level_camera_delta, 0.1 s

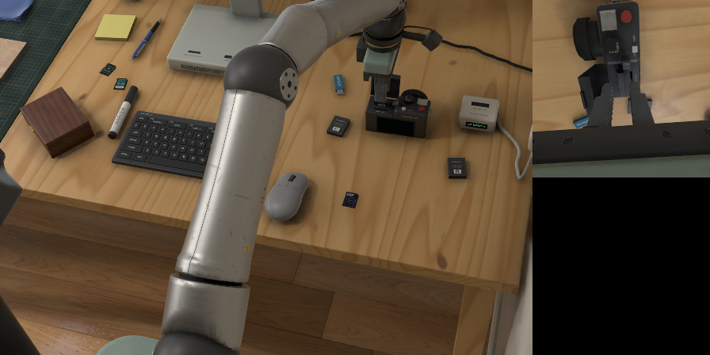R 109 1104 1076, 0 100 -1, -29 -1 -96, 19. Camera 1934, -8 78 62, 100 10 0

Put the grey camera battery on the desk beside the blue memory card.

R500504500
